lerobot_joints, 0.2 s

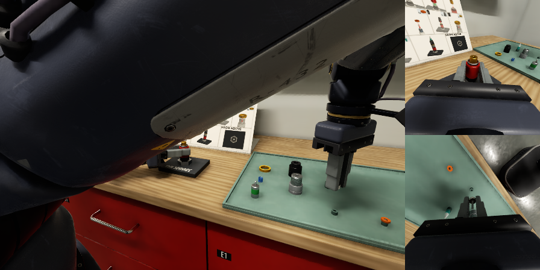R joints 68 42 60 82 -57 75 -52, 448 -491 79, -1 0 -100, -78 62 1, 15. L joints -1 69 17 109 153 61 -29, 542 -99 61, 73 -68 -9, -68 -73 0, 29. Torso joints 531. Base. Camera 16 -403 288, 87 40 -29, 41 -91 -3
{"right_j1.pos": 67.9, "right_j2.pos": 42.3, "right_j3.pos": 59.9, "right_j4.pos": 82.4, "right_j5.pos": -57.4, "right_j6.pos": 75.4, "right_j7.pos": -52.4, "right_grip.pos": 14, "left_j1.pos": -0.9, "left_j2.pos": 69.5, "left_j3.pos": 17.1, "left_j4.pos": 109.2, "left_j5.pos": 152.6, "left_j6.pos": 61.3, "left_j7.pos": -29.4, "left_grip.pos": 26, "t1.pos": 530.6, "forward.pos": 0.0, "left.pos": 0.0, "turn_left.pos": 0.0}

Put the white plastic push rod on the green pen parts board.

{"right_j1.pos": 68.4, "right_j2.pos": 43.8, "right_j3.pos": 57.7, "right_j4.pos": 82.9, "right_j5.pos": -58.3, "right_j6.pos": 72.1, "right_j7.pos": -48.6, "right_grip.pos": 12, "left_j1.pos": -0.9, "left_j2.pos": 69.5, "left_j3.pos": 17.2, "left_j4.pos": 109.1, "left_j5.pos": 152.5, "left_j6.pos": 61.4, "left_j7.pos": -29.3, "left_grip.pos": 0, "t1.pos": 530.6, "forward.pos": 0.0, "left.pos": 0.1, "turn_left.pos": 0.0}
